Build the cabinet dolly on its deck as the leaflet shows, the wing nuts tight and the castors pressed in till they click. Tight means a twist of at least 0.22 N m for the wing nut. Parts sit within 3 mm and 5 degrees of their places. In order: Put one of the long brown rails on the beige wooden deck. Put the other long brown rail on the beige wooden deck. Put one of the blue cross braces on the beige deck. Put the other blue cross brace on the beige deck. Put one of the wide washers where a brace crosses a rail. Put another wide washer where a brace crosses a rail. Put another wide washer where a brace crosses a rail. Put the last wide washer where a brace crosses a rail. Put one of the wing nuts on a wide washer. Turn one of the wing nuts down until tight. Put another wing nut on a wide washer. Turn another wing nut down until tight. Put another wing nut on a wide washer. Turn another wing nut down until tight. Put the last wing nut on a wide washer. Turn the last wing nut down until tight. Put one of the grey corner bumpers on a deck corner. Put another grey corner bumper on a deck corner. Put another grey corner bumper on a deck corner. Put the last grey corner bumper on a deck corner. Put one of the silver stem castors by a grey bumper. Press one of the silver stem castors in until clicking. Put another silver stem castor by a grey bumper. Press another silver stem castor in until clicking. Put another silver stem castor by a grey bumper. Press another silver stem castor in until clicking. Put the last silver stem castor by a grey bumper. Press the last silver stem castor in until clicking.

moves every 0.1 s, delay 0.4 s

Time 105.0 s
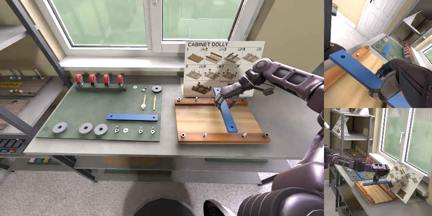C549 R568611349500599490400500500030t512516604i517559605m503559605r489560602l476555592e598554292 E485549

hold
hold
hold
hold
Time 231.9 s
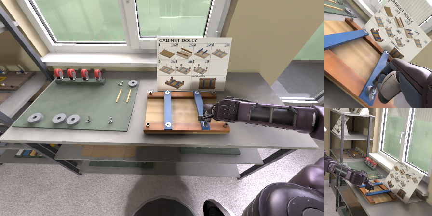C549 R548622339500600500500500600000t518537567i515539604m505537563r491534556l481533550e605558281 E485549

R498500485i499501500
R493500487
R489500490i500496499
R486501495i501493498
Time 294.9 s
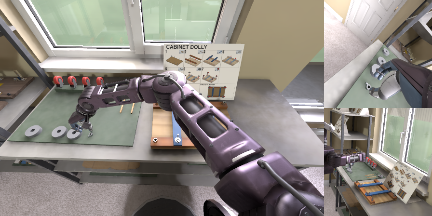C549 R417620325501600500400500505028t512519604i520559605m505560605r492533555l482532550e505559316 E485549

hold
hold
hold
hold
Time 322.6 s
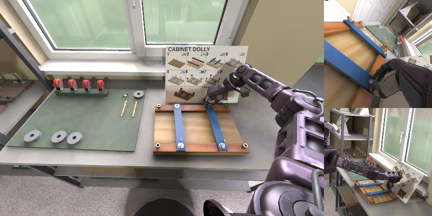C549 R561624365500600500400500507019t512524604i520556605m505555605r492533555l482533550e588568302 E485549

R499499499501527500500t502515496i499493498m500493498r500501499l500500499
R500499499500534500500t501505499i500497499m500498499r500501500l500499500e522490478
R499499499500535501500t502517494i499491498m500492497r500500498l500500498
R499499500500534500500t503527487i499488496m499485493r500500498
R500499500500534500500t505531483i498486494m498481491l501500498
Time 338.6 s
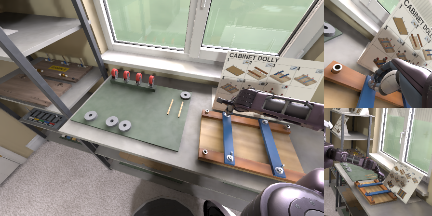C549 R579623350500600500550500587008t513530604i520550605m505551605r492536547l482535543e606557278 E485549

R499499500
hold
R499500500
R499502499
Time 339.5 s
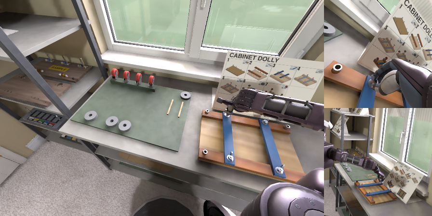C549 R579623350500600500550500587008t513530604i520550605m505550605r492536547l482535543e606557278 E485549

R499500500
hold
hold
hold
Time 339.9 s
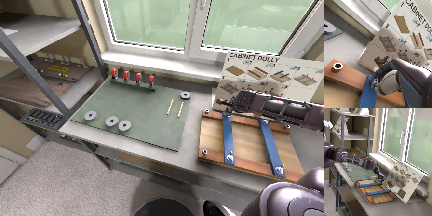C549 R579624350500600501549500587008t513530604i520550605m505550605r492536547l482535543e606557279 E485549

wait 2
Rt503515495i498490496
R499499499t501507498i499495499m500497499
Rt500499500i500501500m500501500
Rt500498500i500502500m500502500
Rt500496500i500504500m500504500
hold
R499500500
Rt500498500i500499500r500500501l500500501
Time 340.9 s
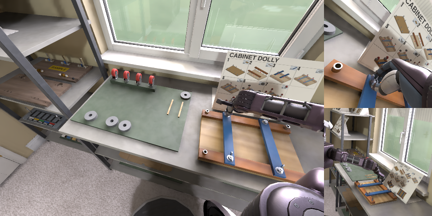C549 R579624350500600500550500587010t513529604i520552605m505551605r492536547l482535543e606557278 E485549

Rt500498500i500499500r500499503l500499503
R500494500t500497500i500501500m500502500
R502485501r500499505l501498504
R506482504t500498500r500499504l500500503
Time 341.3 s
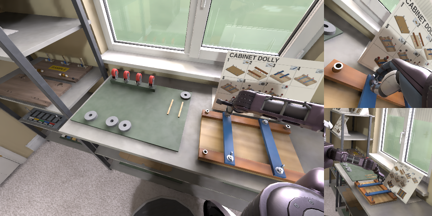C549 R578624350500600500549500587017t513525604i520555605m505555605r492536547l482535543e606557278 E485549

R509484507r500500503
R508490507r500500502l500500501
Rr500500502l500500501
Rl501499502
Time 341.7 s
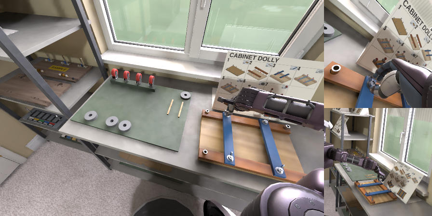C549 R580620351500600500549500587021t513523604i520556605m505556605r492534552l482533547e607556277 E485549

Rl500500501
Rr500500501
Rt505502500i500505501m500501500l500500501
Rt525513497i501522500m500510503r500499507l501499502
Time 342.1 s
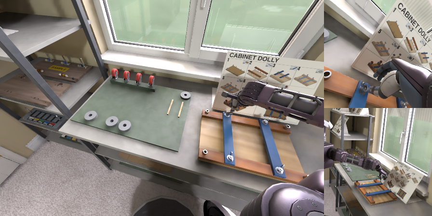C549 R582617353500600500549500587021t513522604i520556605m505557605r492534555l482533549e607556277 E485549

Rt540529487i502545492m500538502r498509531l500499514
Rt539544473i502552482m499561488r495545545l493520535
Rt517550463i500538481m498558479r493582524l485557530
Rt493542467i500520486r495580496l484569508
Rt489524481i500508493m499511491r499542487l489545494
Rt495508493i499501499m500503497l498514493
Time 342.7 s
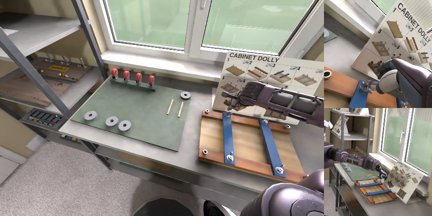C549 R582617353500600500550500587032t544539599i522587604m505579610r491534574l482531558e607556277 E485549

Rt498494505i494481514m499484511r501492506l500501499
Rt494481511i492453522m500440513r502459513l502482508
Rt485470510i494433517m501416486r504427494l510450501
Rt475462501i498443506m502431463r505429464l513439479
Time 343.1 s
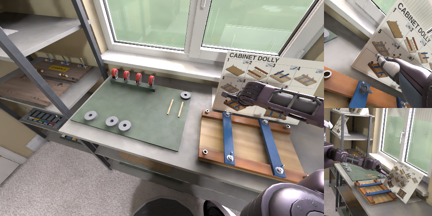C549 R582617353500600500549500587023t550586563i522617586m503625589r486616587l467596579e607556277 E485549

Rt477468495i500468498m502468460r505458458l511456465
Rt484480495i500490498m501493480l506484469
Rt492490497i500497499m500499494
Rt496496499i500496499r500500495l501501495
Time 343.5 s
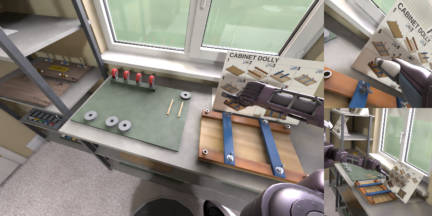C549 R582617353500600500550500587000t539565574i514564608m504553594r487558596l474562587e607556277 E485549

R500504500t497497499i500496499
R501512500i500497499l500500499
R500514500
R499511499
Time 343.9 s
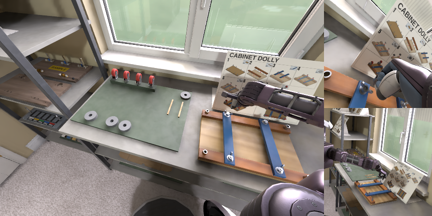C549 R582617353500600500550500587000t520539568i514544606m505537563r492533559l481532551e607556277 E485549

R500506496
R503502490
R501500486i500499500
R497499485
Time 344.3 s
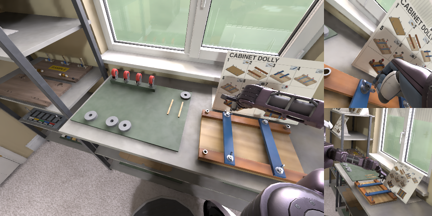C549 R582622353500600500550500587000t517537568i514540604m505537563r492533555l481533550e606557278 E485549

R492499487i500501500
R489500490i500497499
R487500495
R486500500
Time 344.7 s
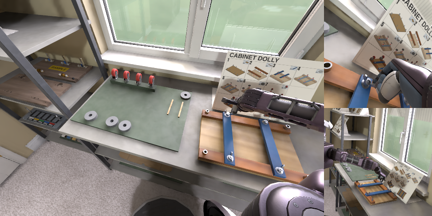C549 R583623349500600500550500587000t517537568i514542605m505537563r492533555l481533550e608556275 E485549

R486500506
R487500511i501497499
R491501514
R494501516
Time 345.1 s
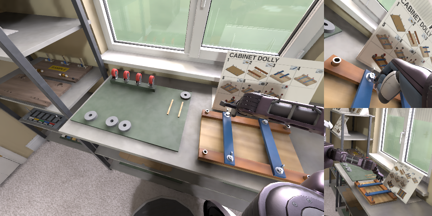C549 R579623346500600500550500587000t517537568i514542605m505537563r492533555l481533550e607556275 E485549

R500500516i500499500
R505500515i499503501
R510499510
R512499505i499503501
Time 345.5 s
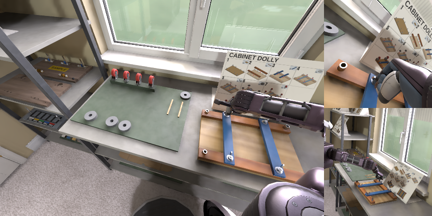C549 R575623350500600500550500587000t517537568i515537603m505537563r492533555l481533550e605558281 E485549

R513499499i499504502
R512499494
R510499489i499505502
R507500486i499504501
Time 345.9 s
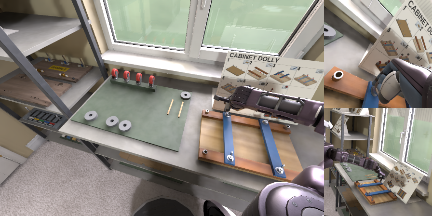C549 R578623355500600500549500587000t517537568i515535603m505537563r492533555l481533550e605558281 E485549

R504500484i499504501
R499500483i499503501
R494500485i499504501
R489500488
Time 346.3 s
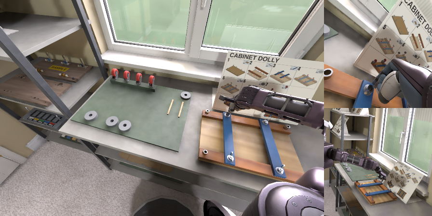C549 R583623353500600500549500587000t517537568i515539604m505537563r492533555l481533550e607557277 E485549

R487500493i500499500
R486500499
R486500505
R486500510i500498499
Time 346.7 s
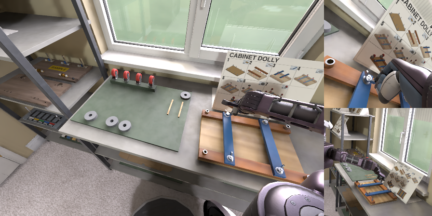C549 R582623347500600500550500587000t517537568i514544606m505537563r492533555l481533550e608556274 E485549

R489501514i500497499
R493501517
R497501517i500498499
R501500517i500499500
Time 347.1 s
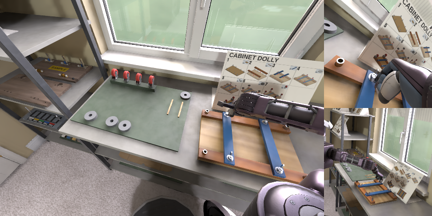C549 R577623347500600500550500587000t517537568i514543605m505537563r492533555l481533550e606557278 E485549

R508500512
R512499507i499503501
R513499501i499504502
R512499495
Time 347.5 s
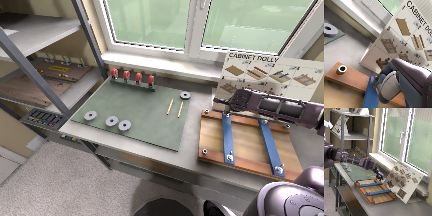C549 R576624353500600500550500587000t517537568i515535603m505537563r492533555l481533550e604558282 E485549

R510499490
R508499486i499506502
R504499485i499506502
R499500484i499503501
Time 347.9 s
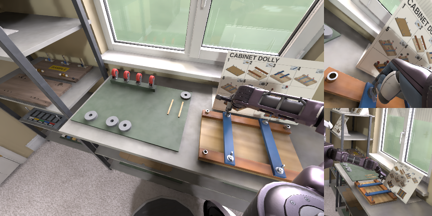C549 R580623355500600500549500587000t517536568i515536603m505537563r492533555l481533550e605558280 E485549

R497500488i500501500
hold
hold
Ri500497499
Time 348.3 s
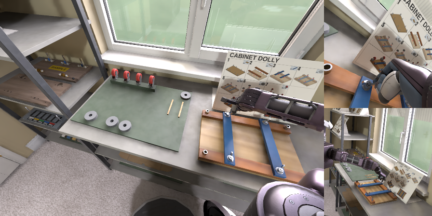C549 R583623350500600500549500587000t517537568i514544606m505537563r492533555l481533550e607556275 E485549

Ri500497499
Ri500497499
R498499498i500497499
R495499494
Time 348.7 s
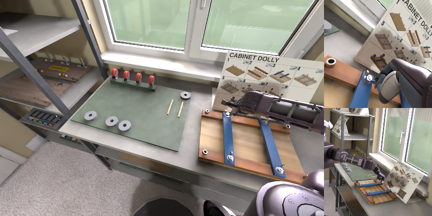C549 R582623348500600500550500587000t517537568i514544606m505537563r492533555l481533550e608556274 E485549

R491499492
R488499494
R486500499
R486500506
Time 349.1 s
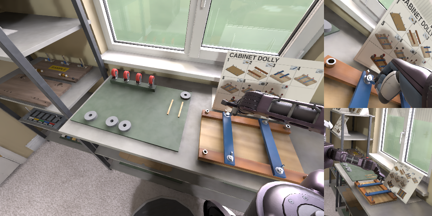C549 R582623348500600500550500587000t517537568i514542605m505537563r492533555l481533550e608556274 E485549

R487500511
R490500514
R494501516
R500500516i500501500
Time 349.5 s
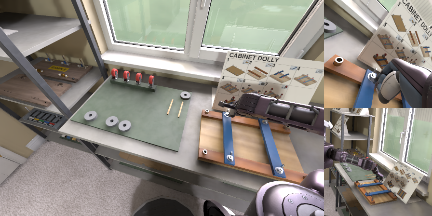C549 R578623346500600500550500587000t517537568i514541605m505537563r492533555l481533550e607557276 E485549

R505500515i499503501
R509499510i499505502
R512499505
R513499500
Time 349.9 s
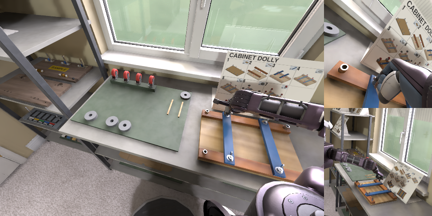C549 R575624352500600500550500587000t517536568i515537603m505537563r492533555l481533550e605558281 E485549

R512499495
R510499489i499504501
R507500486i499504501
R504500483i499503501
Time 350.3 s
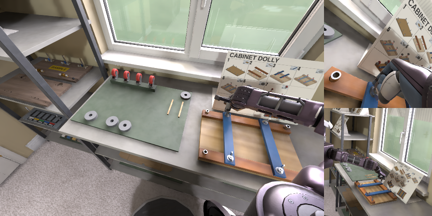C549 R579624355500600500549500587000t517537568i515538604m505537563r492533555l481533550e605558281 E485549

R499500483i499504501
R494500485
R490500489i500499500
R488500493i500499500
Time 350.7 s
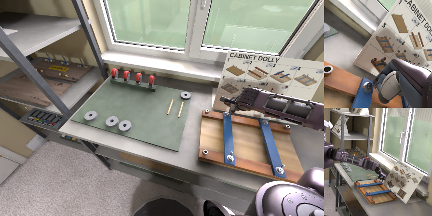C549 R583624351500600500549500587000t517537568i514540605m505537563r492533555l481533550e607557276 E485549

R486500498i500498499
R486500504
R486500509
R489500514i501497499
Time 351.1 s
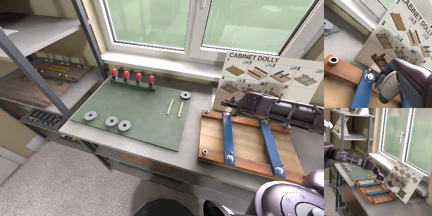C549 R581624346500600500550500587000t517537568i514545606m505537563r492533555l481533550e608556274 E485549

R492500517i501497499e494501515
R496500518i500497499
R500500517
R507501513
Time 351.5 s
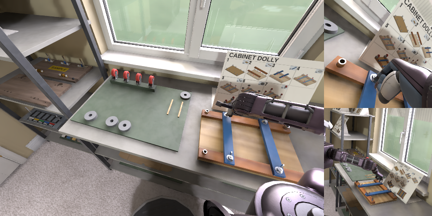C549 R576624348500600500550500587000t517537568i514543605m505537563r492533555l481533550e606558279 E485549

R512500507i500502501
R513499501
R512499496i499503502
R510499491
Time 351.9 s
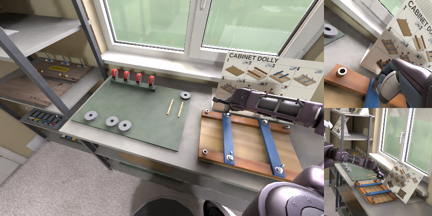C549 R577624354500600500550500587000t517537568i515535602m505537563r492533555l481533550e604558282 E485549

R509499487i499503502
R505499484i499504501
R501500483i499504501
R495500485
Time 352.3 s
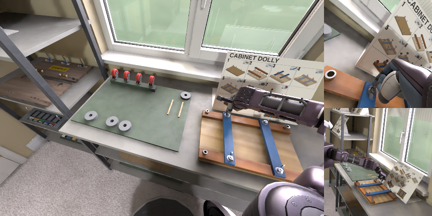C549 R581624354500600500549500587000t517537568i515536603m505537563r492533555l481533550e606557279 E485549

R491500488i499503501
R488500493
R488500497
R490499500
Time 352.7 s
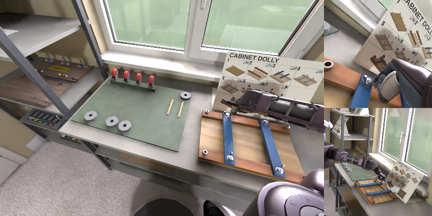C549 R583624348500600500550500587000t517537568i514541605m505537563r492533555l481533550e608556274 E485549

R494496501
R496487501i500496499
R496480500
R496484500i501494498
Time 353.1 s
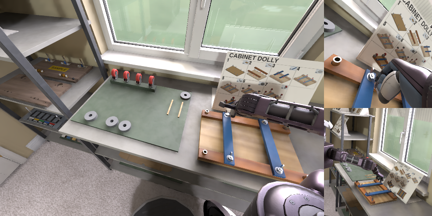C549 R579624346500600500550500587000t517537568i513546606m505537563r492533555l481533550e607557275 E485549

Ri501495498
Ri500498499
Ri500499500
Ri500499500
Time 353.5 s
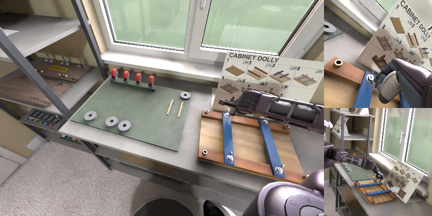C549 R578619346500600500550500587000t517537568i514543606m505537563r492533555l481533550e608556274 E485549

Ri500499500
Ri500501500
Rt500500508i499510503m500500504
Rt498492526i500526504m499505520
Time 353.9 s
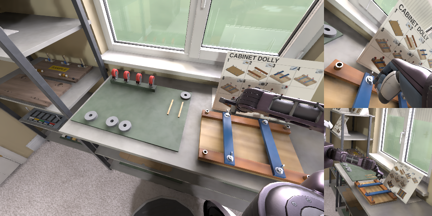C549 R578619346500600500549500587000t517537568i514540605m505537563r492533555l481533550e608556274 E485549

Rt496470536i502540502m499526538l501500500
Rt496455528i505539499m498548537
Rt498463513i504526497m499541523
Rt499477500i504517496m502531505
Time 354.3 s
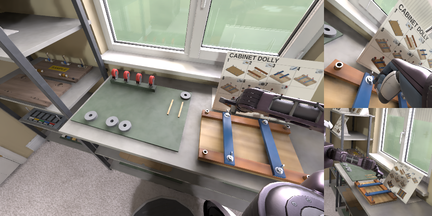C549 R578619346500600500550500587000t517537576i514547607m506537569r492533555l481533550e608556274 E485549

Rt499490498m503514499
hold
hold
hold
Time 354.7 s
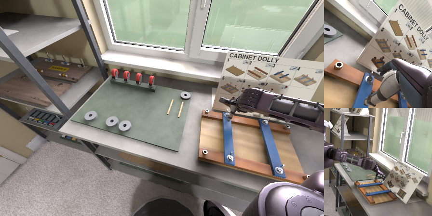C549 R578619346500600500550500587076t513494605i518583606m503582606r492533555l482533550e608556274 E485549

R500499501500487500500t500506501i500494500m500492500
R500500502500475500500t500512501i500489500m500487500
R500500502500469500500t500516501m500487500
R499500502500468500500t500513500i500490499m500487500
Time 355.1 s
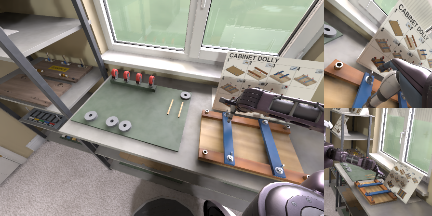C549 R578619346500600500550500587081t512489603i520587605m506590605r492533555l482532550e608556274 E485549

R499500503500468500500t500512500i500488500m500488500
R500501503500468500500t500513500i500487500m500488500
R500501503500468500500t500513500i500488500m500488500
R500500503500468500500t500511500i500489500m500488500
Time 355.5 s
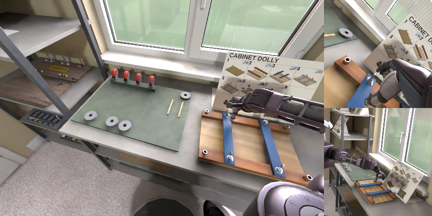C549 R578619347500600500512500599059t512504604i520575605m506576605r492533555l482532550e610554269 E485549

R499500503501467500500t500508500i500495500m500495500
R499500503501468500500t500503500i500496500m500495500
R499500503500468500500i501500500m499500500
R498500502500468500500t501508498i500494499m500495499r500500499
